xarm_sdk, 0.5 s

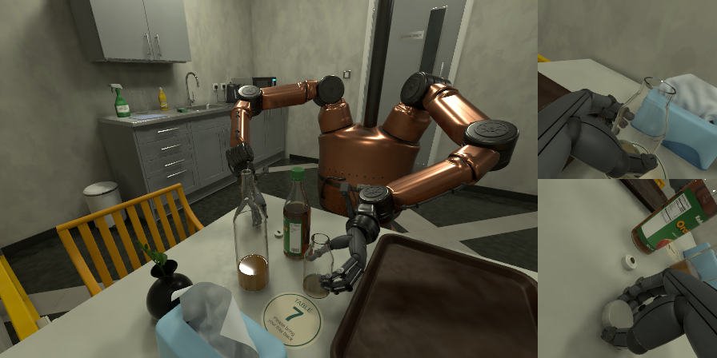R 530 -167 13, 0 0 -100, 50 87 0, 30, tips 13 16 104, 18 58 106, 3 60 105, -11 53 102. L 703 110 98, 69 -64 -34, -68 -73 0, 48, tips 13 -9 104, 18 -69 105, 3 -70 105, -11 -69 102. Camera 1037 244 426, -75 -54 -39, -58 82 -3
right.set_servo_cartesian([529.8, -167.4, 13.2, -180.0, -0.2, 150.1])
right.set_gripper_position(319)
right.move_thumb(12.8, 16.2, 104.3)
right.move_index(18.1, 58.4, 105.5)
right.move_middle(2.8, 59.6, 105.0)
right.move_ring(-10.6, 53.2, 102.3)
left.set_servo_cartesian([703.1, 109.5, 97.8, -179.9, -70.0, -43.3])
left.set_gripper_position(502)
left.move_thumb(12.7, -9.0, 104.4)
left.move_index(17.7, -68.8, 105.0)
left.move_middle(3.4, -69.7, 105.3)
left.move_ring(-10.7, -69.0, 101.9)

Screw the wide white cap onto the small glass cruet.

right.set_servo_cartesian([512.7, -139.3, 83.3, -181.8, 2.7, 160.0])
right.set_gripper_position(162)
right.move_thumb(13.8, 25.2, 102.3)
right.move_index(17.1, 50.8, 103.5)
right.move_middle(3.8, 56.5, 104.0)
right.move_ring(-10.8, 53.1, 102.3)
left.set_servo_cartesian([600.6, 124.8, 101.9, -180.0, -69.8, -49.7])
left.set_gripper_position(347)
left.move_thumb(11.7, -24.0, 102.4)
left.move_index(17.6, -60.6, 104.2)
left.move_middle(3.4, -65.7, 104.9)
left.move_ring(-10.5, -66.3, 101.6)
